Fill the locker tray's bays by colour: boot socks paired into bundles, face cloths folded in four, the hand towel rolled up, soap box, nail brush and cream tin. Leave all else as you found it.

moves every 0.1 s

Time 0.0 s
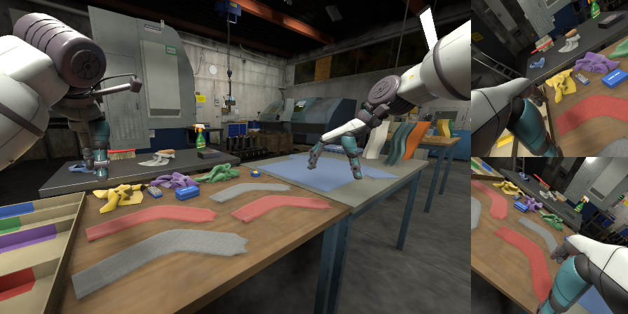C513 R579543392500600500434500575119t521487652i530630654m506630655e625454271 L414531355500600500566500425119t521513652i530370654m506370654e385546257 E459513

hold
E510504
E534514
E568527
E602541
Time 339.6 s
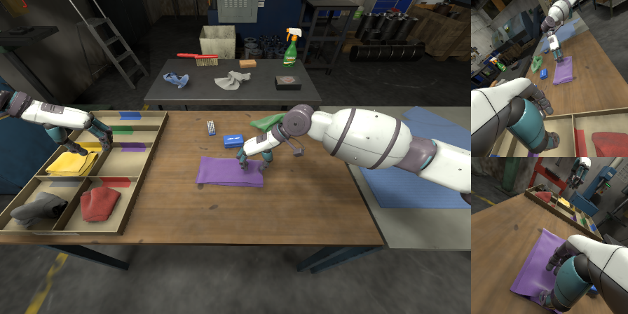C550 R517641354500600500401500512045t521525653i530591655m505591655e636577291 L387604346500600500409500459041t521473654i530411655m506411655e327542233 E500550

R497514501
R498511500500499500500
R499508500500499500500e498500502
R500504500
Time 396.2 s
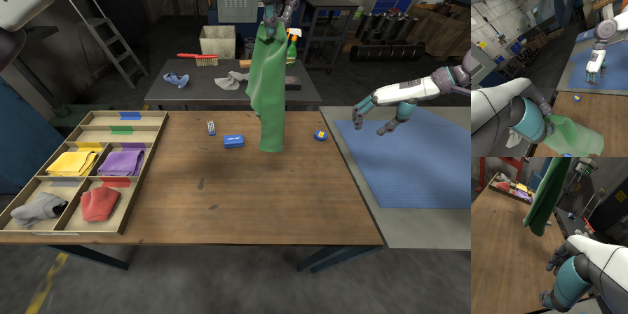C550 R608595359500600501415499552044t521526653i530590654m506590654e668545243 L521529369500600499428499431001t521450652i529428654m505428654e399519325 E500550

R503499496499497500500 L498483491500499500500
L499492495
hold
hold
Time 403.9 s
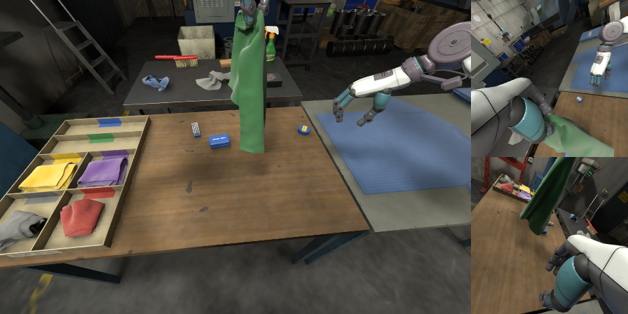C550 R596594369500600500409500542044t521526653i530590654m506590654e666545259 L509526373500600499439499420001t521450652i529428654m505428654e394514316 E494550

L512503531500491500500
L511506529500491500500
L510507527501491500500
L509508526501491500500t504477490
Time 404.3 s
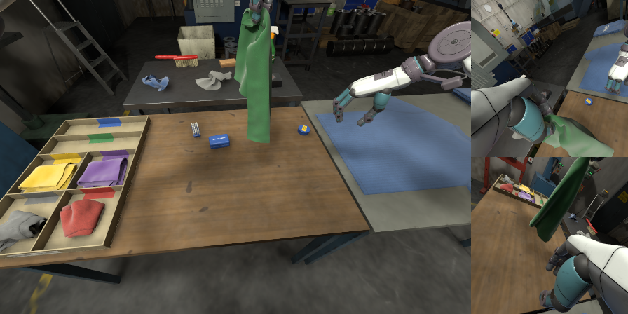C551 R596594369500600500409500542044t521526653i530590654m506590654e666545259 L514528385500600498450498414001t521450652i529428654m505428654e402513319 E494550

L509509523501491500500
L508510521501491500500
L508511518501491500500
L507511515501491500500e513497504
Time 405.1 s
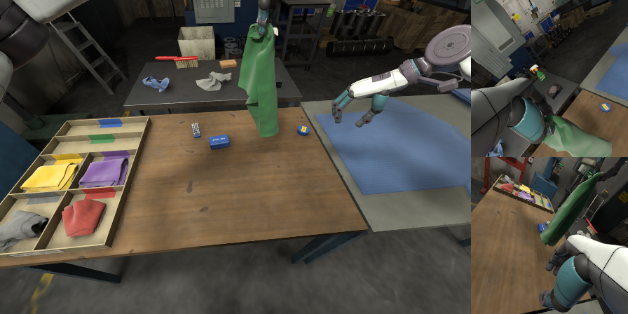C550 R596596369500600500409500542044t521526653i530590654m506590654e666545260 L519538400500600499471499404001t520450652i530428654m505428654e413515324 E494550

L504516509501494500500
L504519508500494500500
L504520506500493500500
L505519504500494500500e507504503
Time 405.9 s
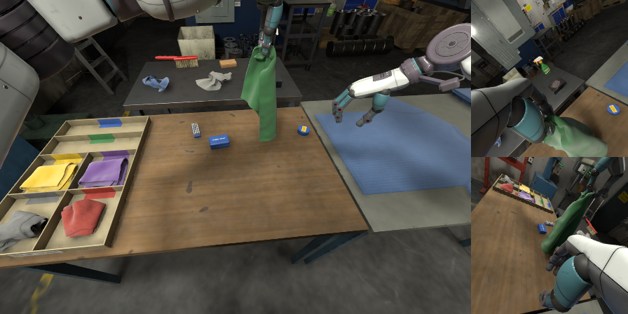C551 R596595369500600500409500542044t521526653i530590654m506590654e666545260 L524554402500600500483500402001t521450652i531428654m505428654e417521326 E494550

L506523489
L506524486e497510501
L506524485e496509500
L505524484e496509500
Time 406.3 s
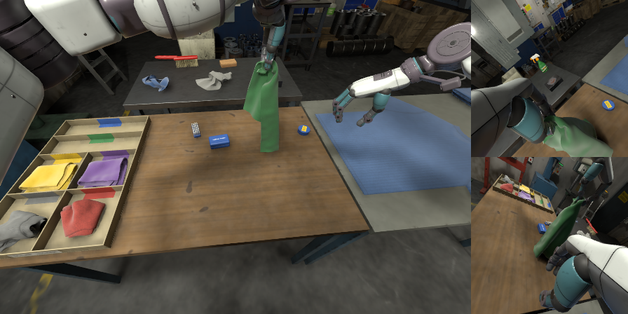C551 R596595369500600500409500542044t521526653i530590654m506590654e666545259 L526563397499600500483500401001t521450652i531428654m505428654e415525326 E494550

L506522484
L507525483
L508523483
L508523483499500500500
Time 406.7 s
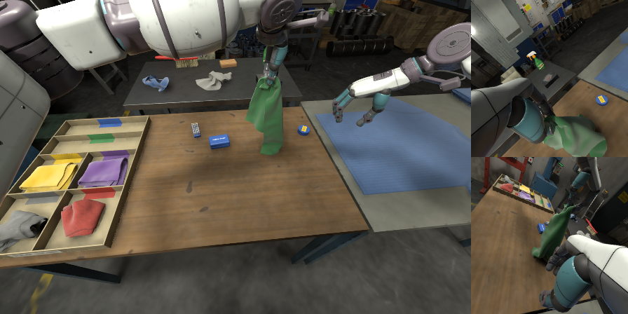C551 R596595369500600500409500542044t521526653i530590654m506590654e666545260 L529572390500600500483500402001t521450652i531428654m505428654e415529326 E494550

L508523484
L508521486e501508501
L505513492
L502505497
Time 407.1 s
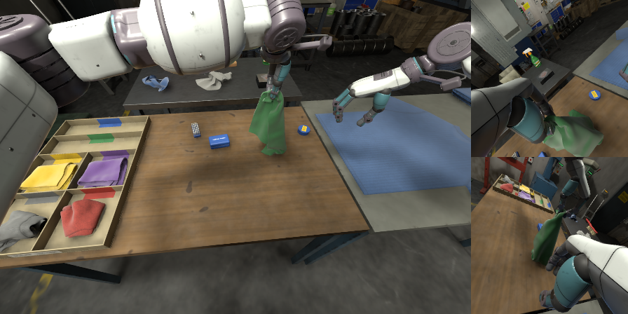C551 R596594369500600500409500542044t521526653i530590654m506590654e666545259 L531580385500600499483499402001t521450652i531428654m505428654e415533327 E494550

hold
hold
hold
hold
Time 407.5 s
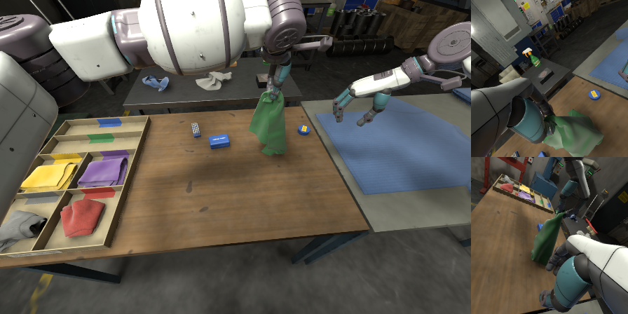C551 R596594369500600500409500542044t521526653i530590654m506590654e666545259 L531580385500600499483499401001t521450652i531428654m505428654e415533327 E494550

L502509495
L505517490
L507523486
L507522486
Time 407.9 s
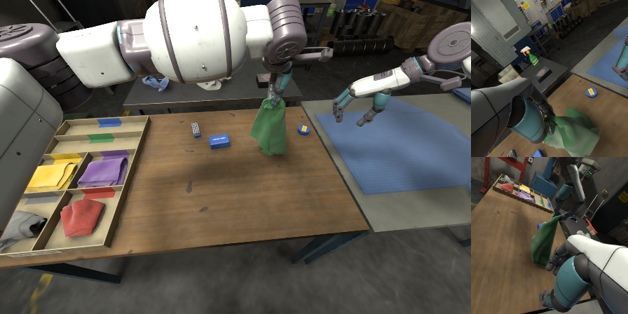C551 R596594369500600500409500542044t521526653i530590654m506590654e666545259 L533586381500600499483499401001t521450652i531428654m505428654e416536327 E494550

L507522486e503510501
L508522485e503509501
L508522485e504510501
L508523485e505512501
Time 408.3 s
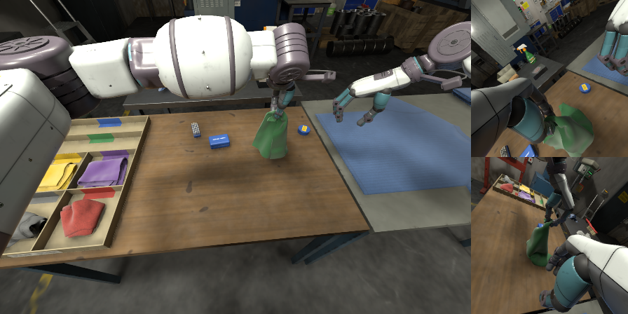C551 R596594369500600500409500542044t521526653i530590654m506590654e666545259 L536594375500600499483499402001t521450652i531428654m505428654e417540327 E494550

L509522486e506512501
L509522485e507512501
L509522484e506512501
L508521484e506512501
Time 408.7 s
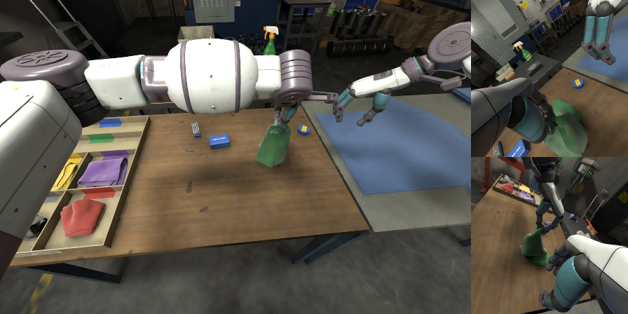C551 R596594369500600500409500542044t521526653i530590654m506590654e666545259 L540604369500600499483499401001t521450652i531428654m505428654e420545328 E494550

L507521484e505513500
L505521485e504512500
L505521486e504511500
L506521486e505512500
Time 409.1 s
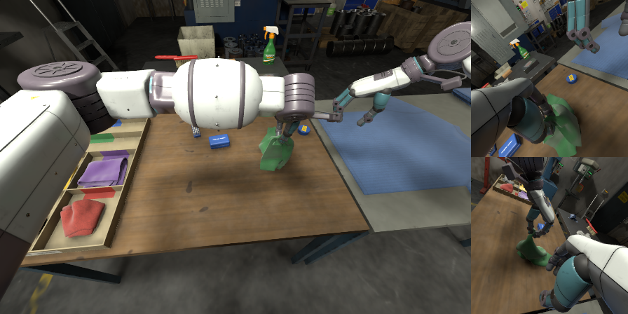C550 R596594369500600500409500542044t521526653i530590654m506590654e666545259 L542612363500600499483499401001t521450652i531428654m505428654e422550328 E494550

L507518487e506511500
L507518487e506512500
L506519487e506512500
L506519487e506512499
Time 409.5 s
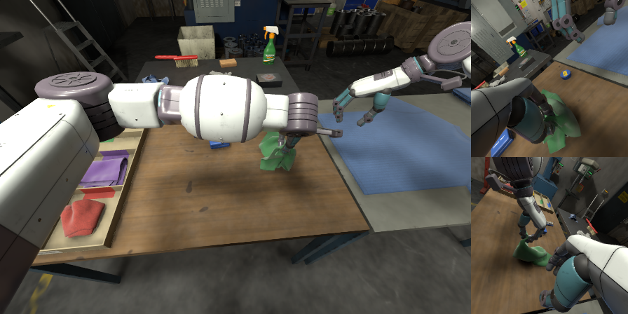C551 R596594369500600500409500542044t521526653i530590654m506590654e666545259 L545619358500600499483499401001t521450652i531428654m505428654e424555328 E494550

L506520487e506512499
L506520486e506512499
L506521485e507513499
L507520484e507513499
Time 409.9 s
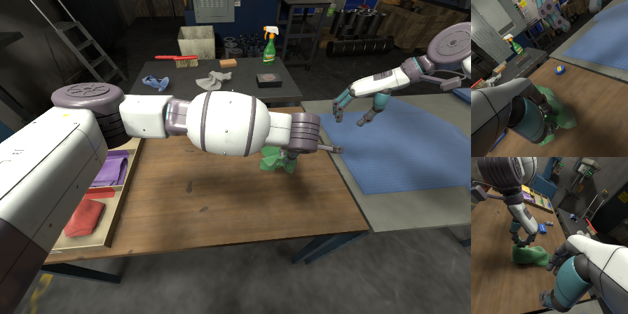C551 R596594369500600500409500542044t521526653i530590654m506590654e666545259 L547628352500600499483499401001t521450652i531428654m505428654e427560327 E494550

L507520484e508513499
L506519484e507514498
L506519485e507513498
L507518486e508512498
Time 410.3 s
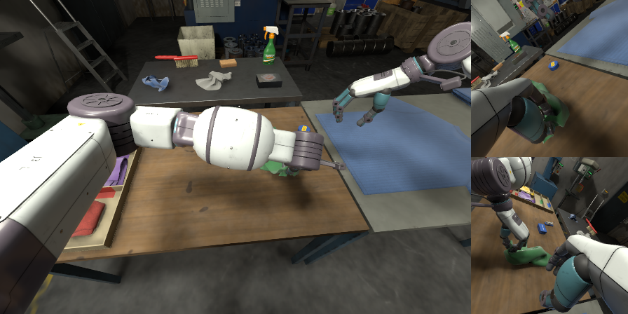C551 R596594369500600500409500542044t521526653i530590654m506590654e666545260 L550636346500600499483499401001t521450652i531428654m505428654e430565327 E494550

L507519486e509513498
L507516487e508512498
L505514488e507510499
L505510491e506507499
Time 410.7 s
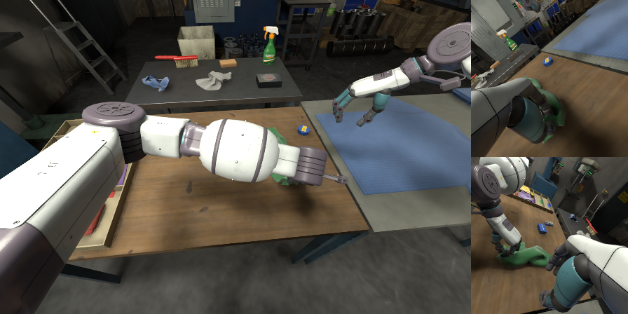C551 R596594369500600500409500542044t521526653i530590654m506590654e666545260 L552642341500600499483499401001t521450652i531428654m505428654e433570326 E494550

Le503504499
L501501499
hold
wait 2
Lt504480492i499516494m501507497
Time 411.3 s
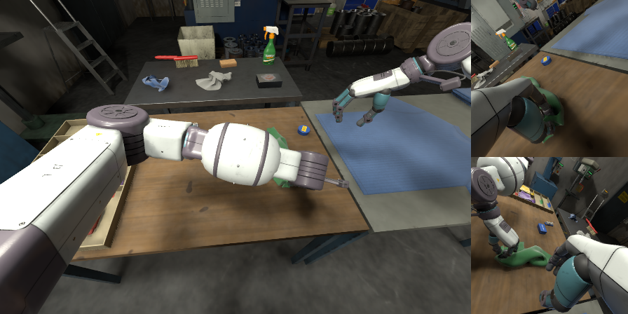C551 R596595369500600500409500542044t521526653i530590654m506590654e666545260 L553644340500600499483499401001t521450652i531428654m505428654e434571326 E494550

Lt502492497i499507497m501502499
Lt501507501i499497500m500496500
Lt501512501i499494500m500494500
Lt501513501i499493500m500494500
Li500496500
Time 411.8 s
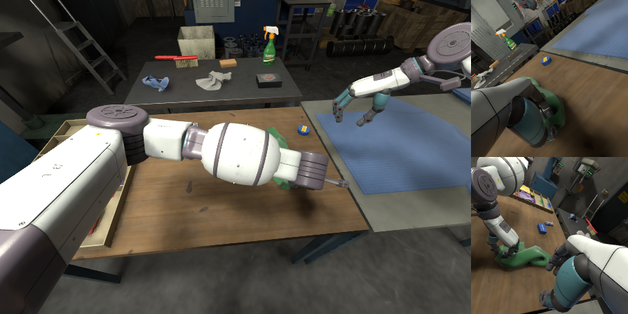C551 R596595369500600500409500542044t521526653i530590654m506590654e666545260 L553644340500600499483499401017t522460653i530423654m506423654e434571326 E494550

Lt500502500m500499500
hold
Lt500503500i500496500m500496500
Lt500507500i500493500m500493500
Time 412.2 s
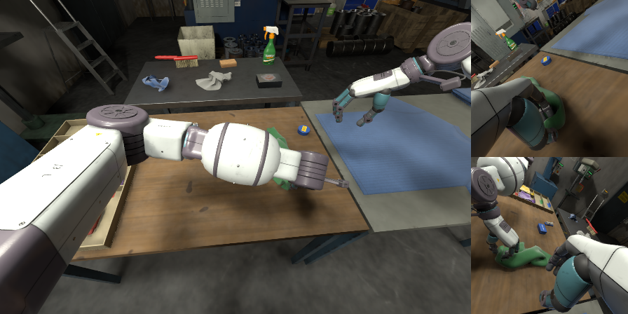C551 R596595369500600500409500542044t521526653i530590654m506590654e666545260 L553644340500600499483499401025t522465653i530419654m506419654e434571326 E494550

Lm500493500
hold
hold
hold
Lt500504500i500496500m500497500
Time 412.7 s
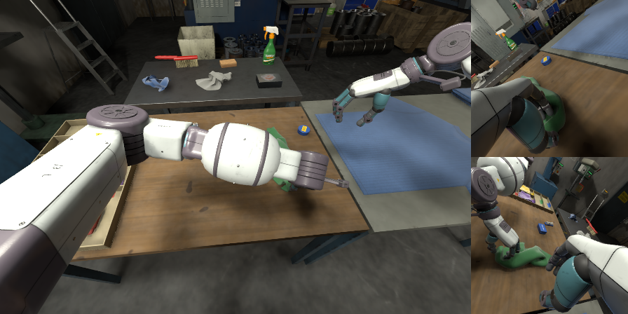C551 R596595369500600500409500542044t521526653i530590654m506590654e666545260 L553644340500600499483499401035t521470653i530414654m506414654e434571326 E494550

Lt500505500i500495500m500496500
hold
hold
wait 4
L500489500
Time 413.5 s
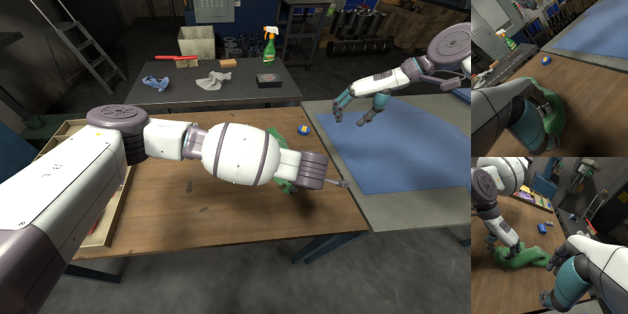C551 R596595369500600500409500542044t521526653i530590654m506590654e666545260 L553644340500600499483499401044t521474653i530410654m506410654e434571326 E494550

L499478500501500499500e497487503
L496467500e495481505
L492466498e491480504
L484468500
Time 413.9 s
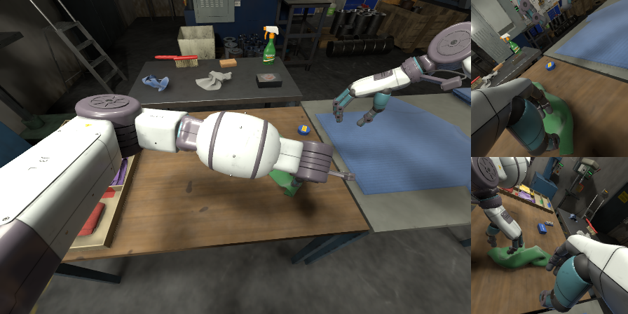C550 R596594369500600500409500542044t521526653i530590654m506590654e666545259 L551633339501600500483500401044t521474653i530409654m506410654e432565327 E494550

L473472502
L459479504e459484495
L450483505e449484491
L445487506e445485487
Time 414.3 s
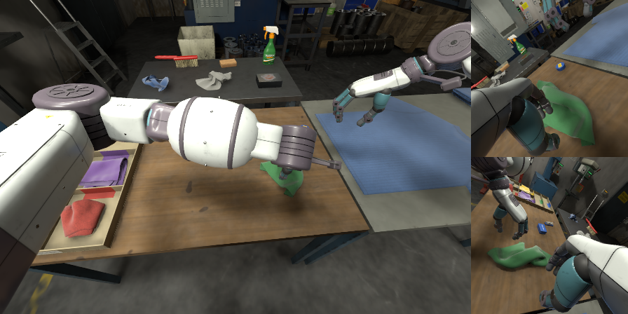C551 R596594369500600500409500542044t521526653i530590654m506590654e666545259 L537623341501600501483501402045t521474653i530409654m506410654e416558325 E494550

L445490505e445488483
L449494505e449491481
L453496505e453492480
L455498506e455493478
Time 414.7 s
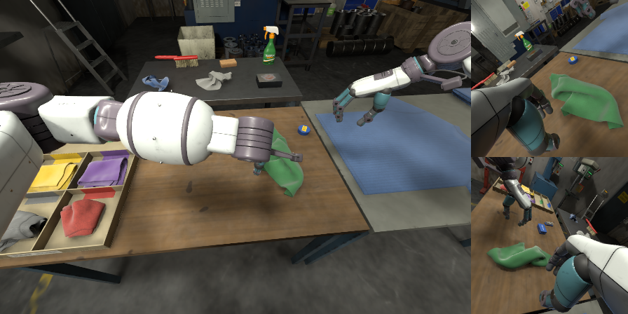C550 R596594369500600500409500542044t521526653i530590654m506590654e666545259 L516620343501600500483501402045t521474653i530409654m506410654e395554318 E494550

L454497507e456492476
L452498507e455492473
L453501506e457494472
L461500505e465495475
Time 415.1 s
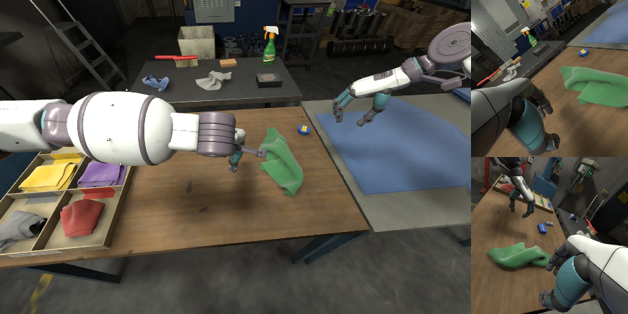C551 R596594369500600500409500542044t521526653i530590654m506590654e666545259 L497619345501600500483500401045t521474653i530409654m506410654e377551307 E494550

L472499503e476496481
L485500502e487497490
Le496499497
hold
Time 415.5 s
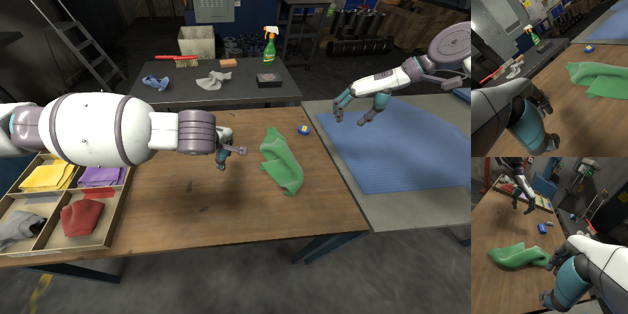C550 R596594369500600500409500542044t521526653i530590654m506590654e666545259 L489619346501600500483500402045t521474653i530409654m506410654e370550302 E494550

hold
hold
L506500502500503500500
L513500505500508500500t500499500i500501500m500501500
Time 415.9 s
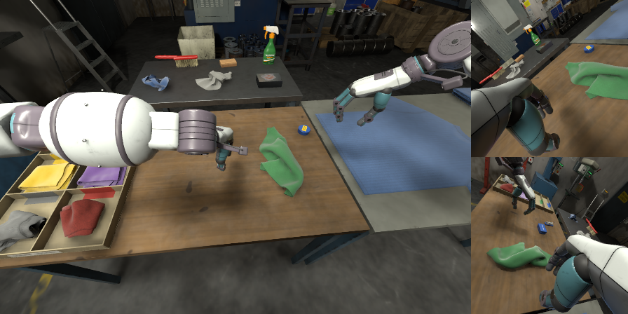C550 R596594369500600500409500542044t521526653i530590654m506590654e666545259 L490619346500600500481500402045t521474653i530409654m506410654e371550303 E494550

L522501507500513500500t500497500
L528502507500516500500t500499500e514496511
L532503508500518500500t500499500e517496513
L532503509500519500500t500496500i500503500m500502500e517496513
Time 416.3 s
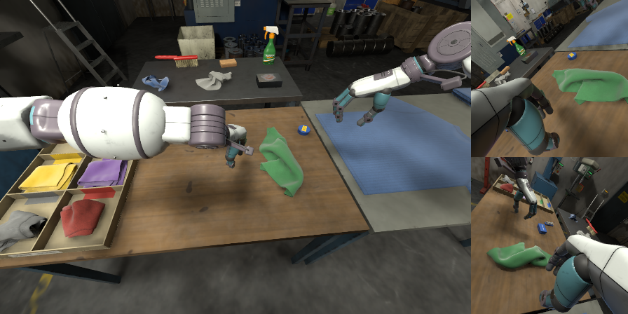C551 R596594369500600500409500542044t521526653i530590654m506590654e666545259 L500620349500600500462500408042t521473653i530410654m506410654e376549307 E494550

L531506509500519500500t500501500i500499500m500500501e517499512
L530506510500519499500t500497500i500502500m500501500e517498512
L529506510500519499500t500502500i500500501e517498512
L528508509500519499500i500501500e518499512
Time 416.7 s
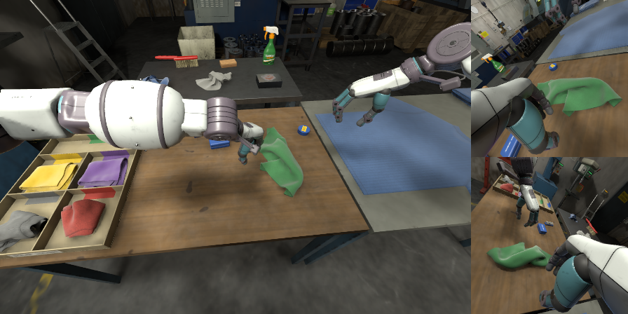C550 R596595369500600500409500542044t521526653i530590654m506590654e666545260 L513623353499600500438499421039t522471653i530412655m506412654e384548313 E494550

L528508510501518499500e519498512
L527509509500518499500
L528512509500519499500
L529512510500519499500
